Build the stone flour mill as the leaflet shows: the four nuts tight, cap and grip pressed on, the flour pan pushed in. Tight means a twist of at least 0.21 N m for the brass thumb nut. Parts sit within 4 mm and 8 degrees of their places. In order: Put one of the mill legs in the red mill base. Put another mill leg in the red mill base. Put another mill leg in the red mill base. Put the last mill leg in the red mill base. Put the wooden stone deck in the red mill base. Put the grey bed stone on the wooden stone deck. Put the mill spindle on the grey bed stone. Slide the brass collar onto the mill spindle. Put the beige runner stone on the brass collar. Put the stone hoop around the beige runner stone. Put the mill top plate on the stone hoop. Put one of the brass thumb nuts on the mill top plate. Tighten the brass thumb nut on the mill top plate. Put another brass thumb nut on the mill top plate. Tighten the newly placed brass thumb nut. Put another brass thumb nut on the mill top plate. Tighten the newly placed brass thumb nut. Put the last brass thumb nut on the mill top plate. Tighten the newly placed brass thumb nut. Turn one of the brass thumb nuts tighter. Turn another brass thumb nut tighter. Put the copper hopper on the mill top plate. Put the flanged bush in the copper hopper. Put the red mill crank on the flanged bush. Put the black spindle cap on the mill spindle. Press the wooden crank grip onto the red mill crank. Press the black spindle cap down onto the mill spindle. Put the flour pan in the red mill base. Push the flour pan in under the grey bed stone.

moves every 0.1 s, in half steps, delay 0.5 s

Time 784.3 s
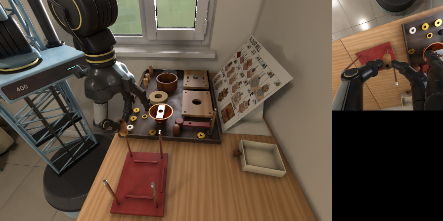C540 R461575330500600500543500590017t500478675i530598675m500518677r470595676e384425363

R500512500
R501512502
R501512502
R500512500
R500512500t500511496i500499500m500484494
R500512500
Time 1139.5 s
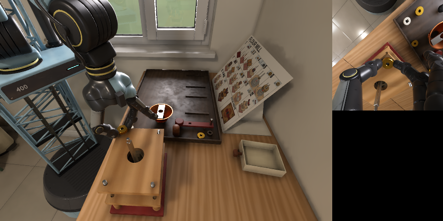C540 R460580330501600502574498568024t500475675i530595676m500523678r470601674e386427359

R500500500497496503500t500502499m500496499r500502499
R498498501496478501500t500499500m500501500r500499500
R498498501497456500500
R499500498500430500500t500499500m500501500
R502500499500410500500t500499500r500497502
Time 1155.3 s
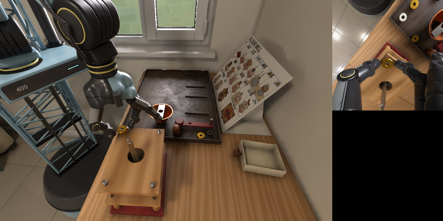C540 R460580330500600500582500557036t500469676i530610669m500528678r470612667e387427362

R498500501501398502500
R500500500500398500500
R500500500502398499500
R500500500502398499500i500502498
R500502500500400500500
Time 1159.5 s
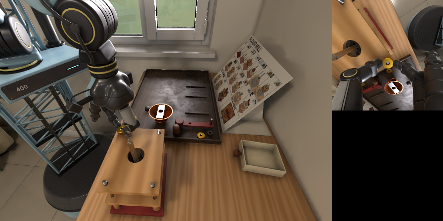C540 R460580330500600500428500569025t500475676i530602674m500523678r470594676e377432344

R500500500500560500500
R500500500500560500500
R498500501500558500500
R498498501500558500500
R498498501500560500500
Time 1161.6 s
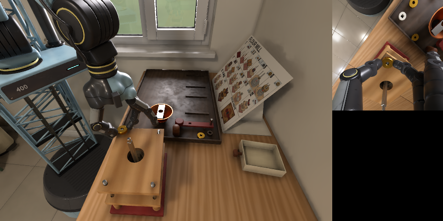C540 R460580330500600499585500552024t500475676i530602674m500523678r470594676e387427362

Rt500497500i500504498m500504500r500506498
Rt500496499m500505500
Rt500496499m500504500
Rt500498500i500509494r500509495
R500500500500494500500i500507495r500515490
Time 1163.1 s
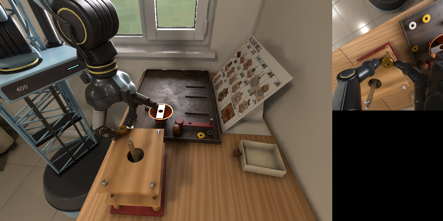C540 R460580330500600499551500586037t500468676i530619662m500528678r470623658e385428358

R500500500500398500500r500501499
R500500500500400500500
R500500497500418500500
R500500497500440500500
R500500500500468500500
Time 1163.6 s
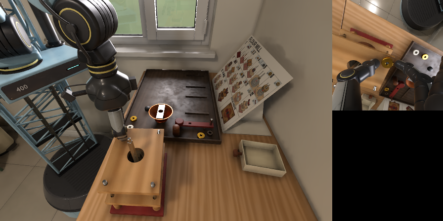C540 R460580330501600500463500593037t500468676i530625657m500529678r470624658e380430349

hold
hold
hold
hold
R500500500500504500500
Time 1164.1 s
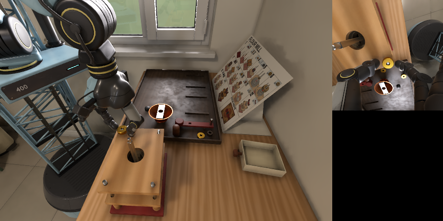C540 R460580329500600500408500540037t500468676i530625657m500529678r470624658e375434339

R500500500500524500500
R500500500500548500500
R500500500500574500500
R500500500500592500500
R500500500500600500500
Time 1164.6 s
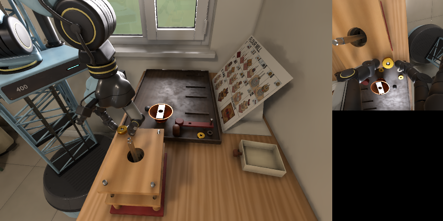C540 R460580329500600500407500536037t500468676i530625657m500529678r470624658e374434339

R501498502500602500500
R501498502500602500500t500501499
R503498500500600500500
R500498500500592500500
R498498501500576500500
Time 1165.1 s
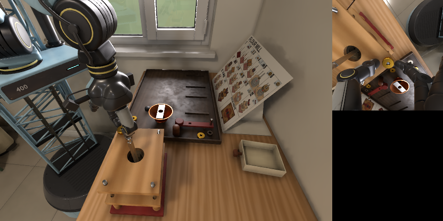C540 R460580329501600500441501581037t500468676i530625657m500529678r470624658e378431345

R500498503500554500500
R501500502500528500500t500499501
R500500500
hold
hold
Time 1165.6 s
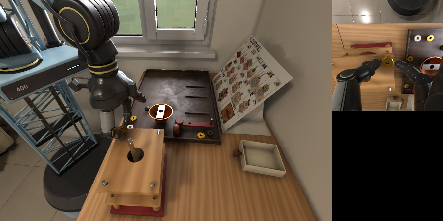C540 R461580330500600500524500597036t500469675i530625657m500529678r470624658e383428354

hold
Rt500502500m500499500
Rt500505500m500495500
Rt500506500
Rt500506500m500495500
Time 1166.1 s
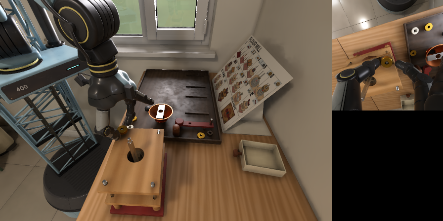C540 R461580330500600499542500591037t500468676i530625657m500529678r470624658e384428357

Rt500501500m500495500
Rm500495500
Rm500495500
Rt500506498i500499501m500497498r500501499
Rt500509497i500495504m500493497r500498502
Rt500512497i500493506m500490496r500493506
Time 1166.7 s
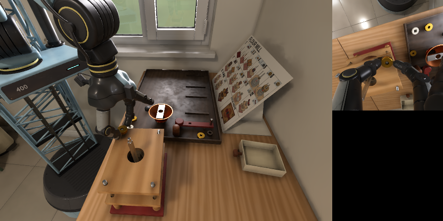C540 R460580330500600499541500591028t500472677i530625657m500523678r470624658e384428357

Rt500510497i500493506m500489496r500490508
Ri500492506r500490508
Ri500492506r500492506
Ri500492506r500494504
Ri500492505
Ri500492505
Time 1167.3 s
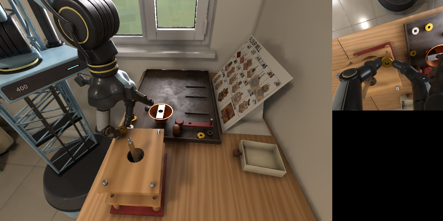C540 R460580330500600499541500591024t500473676i530620661m500521678r470620662e384428357

Ri500494504r500496502
Ri500493504r500495503
hold
Ri500498501r500495503
R501500502500488500500i500498501
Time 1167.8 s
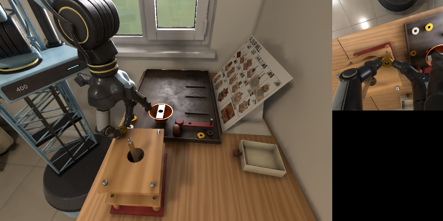C540 R460580330500600499541500591024t500474676i530608670m500521678r470608670e384428357

R500500500500472500500
R500500500500456500500
R500500500500446500500
R500500500500442500500
R500500500500442500500
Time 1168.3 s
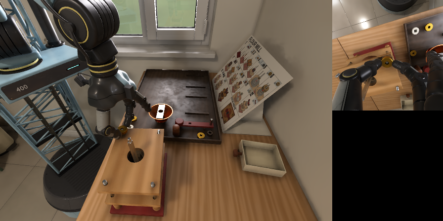C540 R461580330500600499541501591024t500474676i530601674m500521678r470602673e384428357

R500500500500442500500
R500500500500444500500
R500500500500444500500
R500500500500442500500
R502500499500442500500
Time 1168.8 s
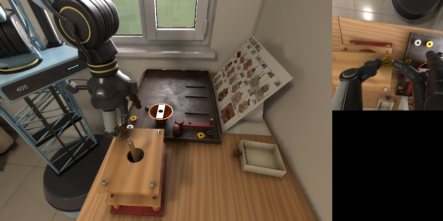C540 R460580330500600499499501600024t500474676i530599675m500522678r470601674e382429353

R502500499500442500500
R500500500500444500500
R500500500500444500500
R502500499500442500500
R500500497500444500500
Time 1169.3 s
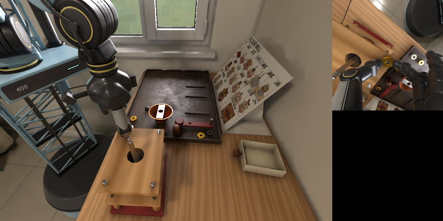C540 R460580330501600499449501586024t500475676i530599675m500522678r470601674e379430348

R499500498500452500500
R500500500500466500500t500505499i500499500r500499500
R502500499500482500500
hold
Ri500497501m500487496r500497501
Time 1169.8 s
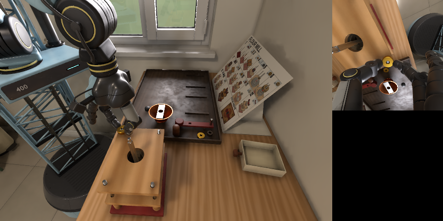C540 R461580330500600500413501550024t500476675i530599675m500523678r470601674e376432342

hold
R500500500500500500500i500497501r500496501
hold
Rm500486495r500498501
hold
R500500500
hold
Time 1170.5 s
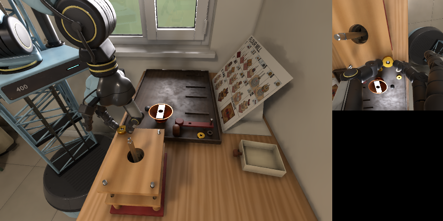C540 R460580330500600500405500530024t500476676i530596676m500523678r470596675e374434339

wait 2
Rt500505498m500489496
Rt500502500m500496499
Rt500499500m500501500
hold
Rt500499500
Rt500499500m500501500
Rt500497500m500502500
Rt500492500i500509496m500507500r500509496
Ri500517491r500517491
Rt500495500i500517490m500504500r500520488
Ri500516489r500519486
Ri500515489r500514490
Rr500510492
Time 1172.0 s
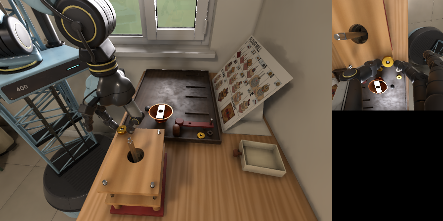C540 R460580330500600500405500530029t500473676i530595676m500526678r470595676e374434339

R502498499i500507494
R500494497
R500486497r500501499
R500478500r500501499e485498497
R501474502i500501499e481498492
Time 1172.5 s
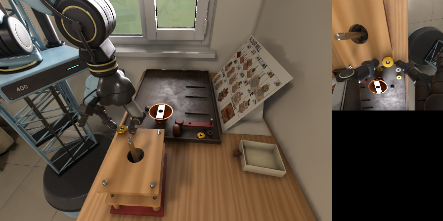C540 R460580330500600500405500530040t500467676i530620661m500531678r470621660e374434339

R500474500e481500492
R500482500
hold
hold
hold
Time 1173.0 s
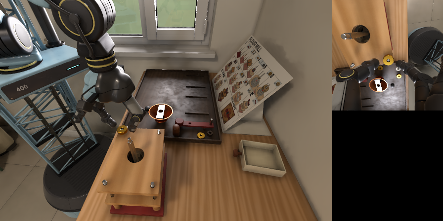C540 R461576330500600500405501530040t500467676i530624657m500531678r470624657e372433339

R498500504500504500500
R499500508500510500500
R498500517500516500500
R497500525500522500500
R495502535500530500500
R494502541500534500500
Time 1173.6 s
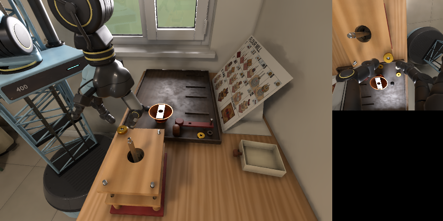C540 R461573330500600500405500530040t500467676i530624657m500531678r470625657e370433338

R496504542500534500500
R494504541501534502500
R495504538501536502500
R498502538502536499500
R496502539502534499500
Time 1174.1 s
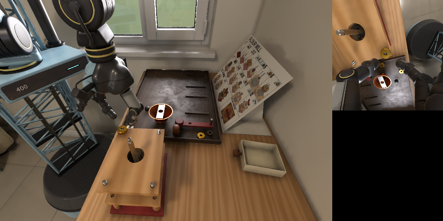C540 R460574335500600500411501546040t500467676i530625657m500531678r470625657e371431343

R496502539500534500500
R496504539500534500500
R497504541500534500500
R498504538501534502500
R499506534501534502500
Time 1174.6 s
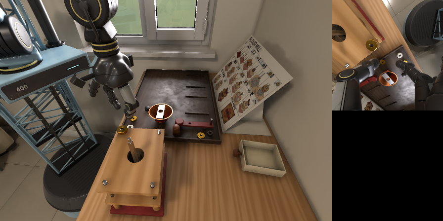C540 R459575345500600500430500571040t500467676i530625657m500531678r470625657e374427351

R500512531502536499500
R496514529502536499500
R494518528500534500500
R496520524500534500500
R498524520500534500500
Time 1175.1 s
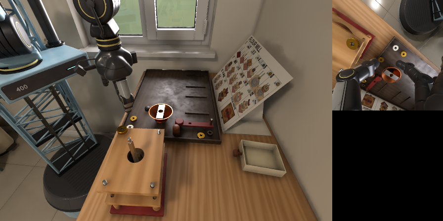C540 R458575356500600500455500589040t500467676i530625657m500531678r470625657e377424359

R498524520500534500500
R495526519500534500500
R495526522500534500500
R495526522500534500500
R496524524500536500500
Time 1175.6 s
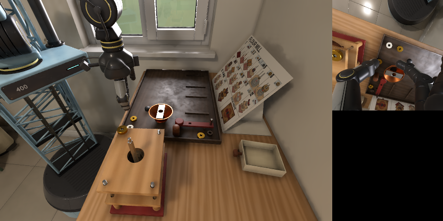C540 R457580363500600500486500599040t500467676i530625657m500531678r470625657e381424364

R495526522500536500500
R495526522500534500500
R496526521500534500500
R498528520500534500500
R498540520500532500500
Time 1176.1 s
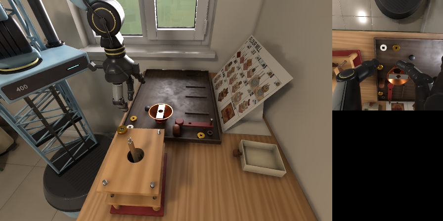C540 R456586368500600500517500599040t500467676i530625657m500531678r470625657e387425367

R498552520502528499500
R499562514500518500500
R498562507500508500500
R498550504
R497532503
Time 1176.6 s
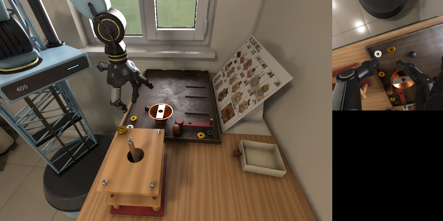C540 R456593374500600500547500588040t500467676i530625657m500531678r470625657e394426371

R498514501
R498504501499500498500
hold
hold
hold
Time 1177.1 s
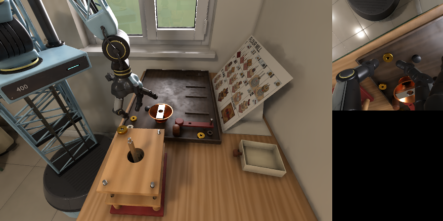C540 R455608377500600500559500580040t500467676i530625657m500531678r470625657e407433371

R502504499
R503510500
R503514500
R500512500
R499512498
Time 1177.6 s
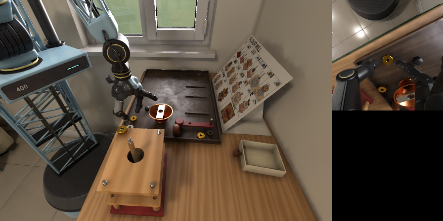C540 R455610377500600500559500580040t500467676i530625657m500531678r470625657e409434372

R499512498
R500514500
R500510500
R500508500
R500506500
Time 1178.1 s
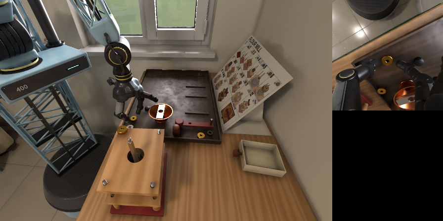C540 R456612377501600500559500581040t500467676i530625657m500531678r470625657e411436372

hold
R500502500
R500500500
hold
hold
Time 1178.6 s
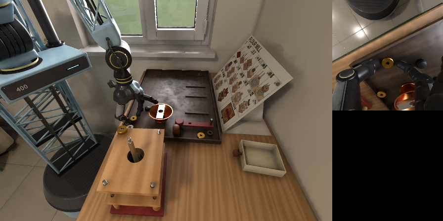C540 R455615377501600500559500581040t500467676i530625657m500531678r470625657e414438372

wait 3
R497500500t500504500m500496500
Rt500505500m500495500
Rt500505500m500495500
Rt500505500m500495500
Rt500505500m500495500
Rt500505500m500495500
Rt500501500m500499500
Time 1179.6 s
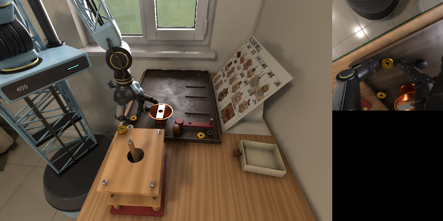C540 R455615377501600500559500581039t500467676i530625657m500530678r470625657e414438372

R500500500t500503499i500499502m500494498r500498502
Rt500506498i500495504m500489496r500494505
Rt500509497i500493506m500486495r500493506
Ri500492506r500492506
Rt500510497i500492506m500486496r500492506
Ri500492506r500492506
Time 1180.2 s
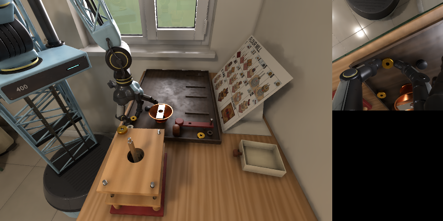C540 R455615377500600500559500581027t500474676i530625657m500524679r470625657e414438372

Ri500492505r500492505
Rt500509497i500492505m500486495r500492505
Ri500492505r500492505
Ri500492505r500492505
Ri500492504r500492505
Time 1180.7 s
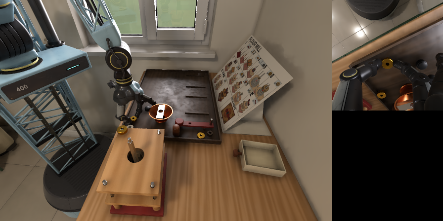C540 R455615377500600500559500581025t500474676i530615664m500523678r470615665e414438372

Ri500491504r500492504
R500496500i500493504
R500490500
R500476500r500497501
R500458497
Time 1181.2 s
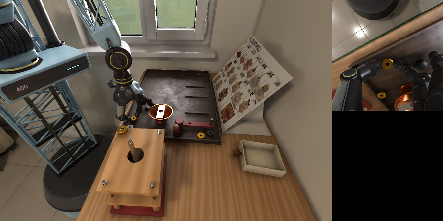C540 R455615377501600500559500581025t500475676i530603672m500523678r470603673e414438372

R502440496
R502430490500498500500
R507426484501496502500
R514424476501494502500
R516424469501492502500
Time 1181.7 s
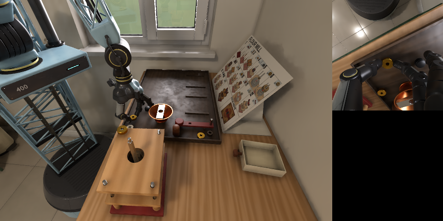C540 R455612377501600500559500581025t500475676i530595676m500523678r470595676e412436372

R516424466500492500500
R515428465500494500500
R515430462500494500500
R514434460501494502500
R513436459501492502500
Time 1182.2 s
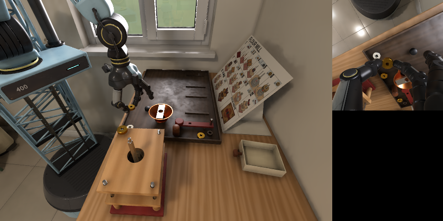C540 R457594373501600500557500582025t500475676i530595677m500523678r470594676e396428371

R512442454500492500500
R514452447500492500500
R519460441498492501500
R524468434498490501500
R527474429500490500500
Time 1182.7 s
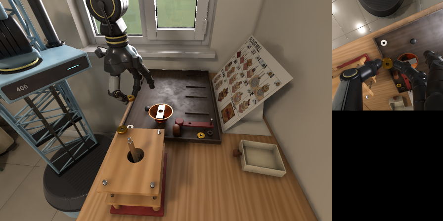C540 R461575364500600500551500586025t500475676i530595677m500523678r470594676e383422372

R526480425500492500500
R525486423500492500500
R523488427500492500500
R522488428500492500500
R523490427497492500500
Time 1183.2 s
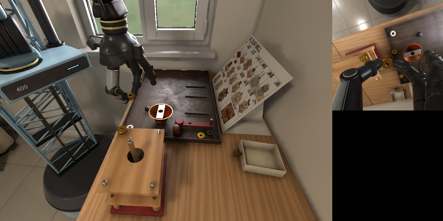C540 R466564349500600500544500590025t500475676i530595677m500523678r470594676e378421370

R525492426497490500500
R525492426500490500500
R523492424500492500500
R522494423499492498500
R523496424499492498500
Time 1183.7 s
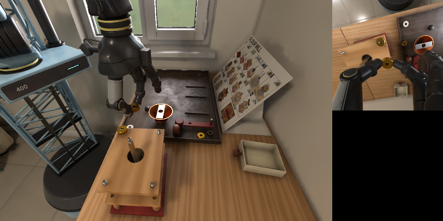C540 R472560330500600501537499593025t500475676i530595677m500523678r470594676e381425360

R522498423499492498500
R525502423498492501500
R525506426498490501500
R524520437499492498500
R519544451499494498500
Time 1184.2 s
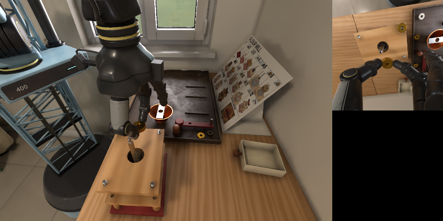C540 R478559311500600500529499596025t500475676i530595677m500523678r470594676e385431349

R514560470
R508566488
R502554499
R497538503
R498520501
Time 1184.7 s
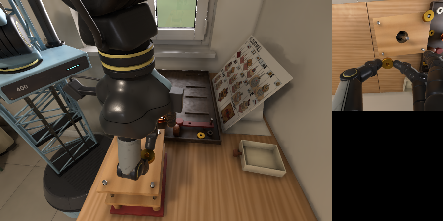C540 R484561292500600501522499598025t500475676i530595677m500523678r470594676e390441338

Rt500507498i500499500m500488496
Rt500505499m500492498
Rt500504499i500504498m500494498r500504498
Ri500507496r500507497
R500502500i500508496r500508496
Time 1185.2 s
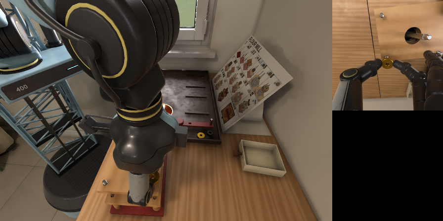C540 R486575290500600500521500598025t500475676i530595677m500523678r470594676e395447332

R499504498i500506497r500506497
R496506498
R496504498i500503499r500503499
R496504498
R499502498
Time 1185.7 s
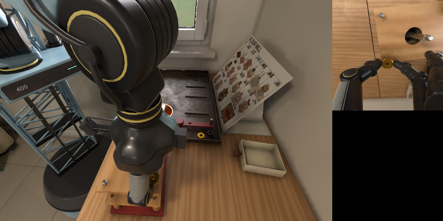C540 R485575290500600500521500598026t500474676i530599674m500523678r470599674e395448332

hold
hold
hold
hold
R502500499
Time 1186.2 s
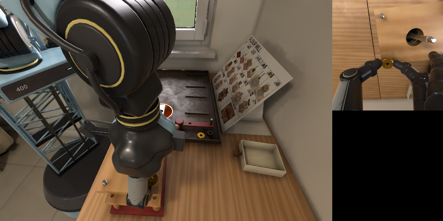C540 R485577289500600500521500598026t500474676i530605672m500523678r470605672e395448331

hold
R502502499
R500502500
hold
R500500500
R500502500
R501504502
